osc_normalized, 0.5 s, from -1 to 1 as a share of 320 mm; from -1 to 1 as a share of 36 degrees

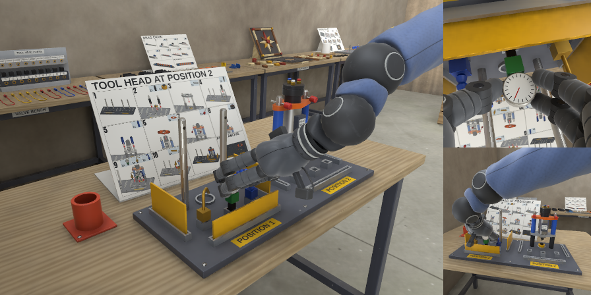R 697 -52 896, 71 29 -64, -16 95 25, 30, tips 0 -26 176, 15 26 178, -15 27 178. Base. Camera 180 291 1213, 80 -48 -36, -51 -86 0

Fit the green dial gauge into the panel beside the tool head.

[-0.080, -0.147, 0.132, 0.000, 0.000, 0.000, 0.81, 0.000, 0.010, -0.002, 0.000, -0.006, -0.001, 0.000, -0.009, -0.003, 0.000, 0.000, -0.002]
